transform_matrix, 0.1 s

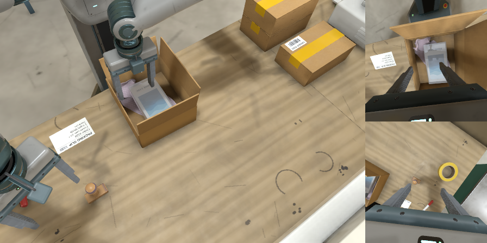R 621 -400 241, 0 1 -100, 34 -94 -1, 100. L 394 -96 121, -4 -5 -100, 7 100 -5, 90. Camera 885 -258 809, -40 27 -88, 57 82 -1
right matrix: 0.939 0.345 0.002 0.621 0.345 -0.939 0.008 -0.400 0.004 -0.007 -1.000 0.241; gripper: 0.100
left matrix: -0.997 0.070 -0.037 0.394 0.072 0.996 -0.051 -0.096 0.033 -0.053 -0.998 0.121; gripper: 0.090

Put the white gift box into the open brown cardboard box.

right matrix: 0.939 0.345 0.001 0.621 0.345 -0.939 0.007 -0.400 0.004 -0.006 -1.000 0.241
left matrix: -0.990 0.058 -0.131 0.378 0.082 0.980 -0.181 -0.110 0.118 -0.190 -0.975 0.105; gripper: 0.081
